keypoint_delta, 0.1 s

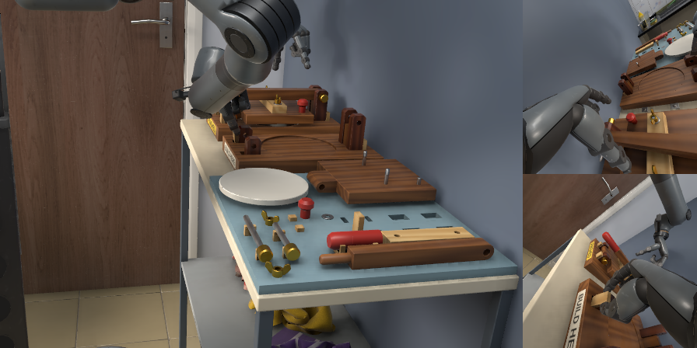R -36 367 1321, 31 91 26, 1 -27 96, 7, tips 17 31 124, 25 62 125, 6 45 63, -14 43 56. L 98 267 1584, 16 98 -14, -72 21 66, 71, tips 17 13 122, 29 -106 124, 6 -44 75, -13 -40 67. Base. Camera 1246, 2 34 94, 100 -6 0

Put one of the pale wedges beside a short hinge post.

R501500508499502495499507483t503517494i499483494m500500500r500500500 L500500501497501502503500496t500500500i500500500m500500500r500500500 B500500500
